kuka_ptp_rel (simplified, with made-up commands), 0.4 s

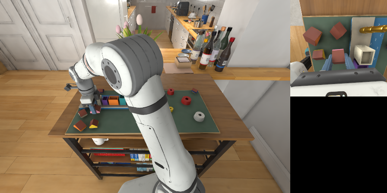R joints -31 22 98 0 59 -48, 508 274 61, 0 0 -100, 98 -18 0, 36. Torso joints 455. Base. Head -15 42. Camera 4 129 553, 72 -19 -67, -26 -97 0

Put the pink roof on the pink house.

PTP_REL {A1 8.37, A2 -6.12, A3 1.67, A4 0.15, A5 4.30, A6 -6.93}
GRIP(25.7)
